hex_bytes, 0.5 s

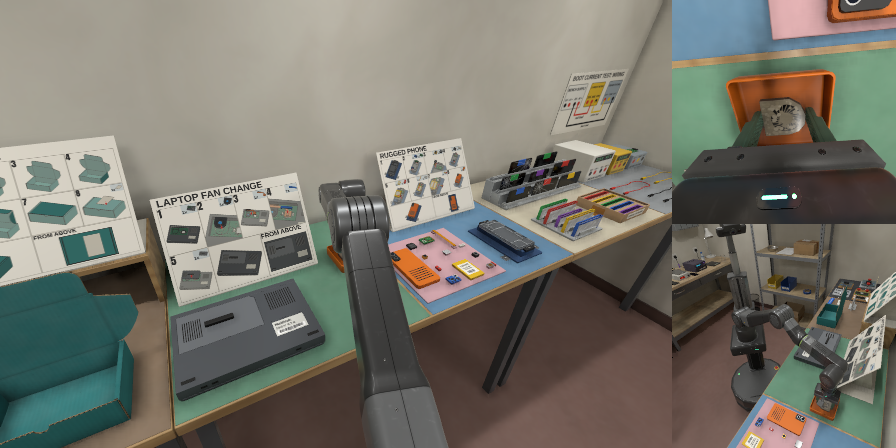R 48 640 857, 0 100 0, 45 0 -89, 61. Base. Camera 660, 0 52 85, 100 0 0

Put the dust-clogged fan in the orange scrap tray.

7FB7FB7428048067F858F800800800
